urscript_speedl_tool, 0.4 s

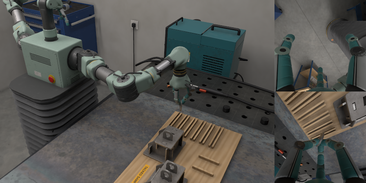R 205 744 1083, 10 100 0, -100 10 1, 2, tips 0 -11 146, 6 5 145, -6 5 145. L -515 581 1761, 0 100 0, 85 0 -53, 142, tips 0 82 147, 71 -41 147, -71 -41 147. Base. Camera 911, 0 54 84, 100 0 0

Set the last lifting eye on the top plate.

speedl(in_tool([0.172, 0.071, -0.040, 0.01, -0.11, -1.19]), a=5) # right
rq_move(247) # right
set_thumb([0.000, 0.000, 0.000]) # right
set_index([0.000, 0.000, 0.000]) # right
set_middle([0.000, 0.000, 0.000]) # right
speedl(in_tool([0.000, 0.000, 0.000, 0.00, 0.00, 0.00]), a=5) # left
rq_move(0) # left
set_thumb([0.000, 0.000, 0.000]) # left
set_index([0.000, 0.000, 0.000]) # left
set_middle([0.000, 0.000, 0.000]) # left
set_base([0.000, 0.000, 0.000])
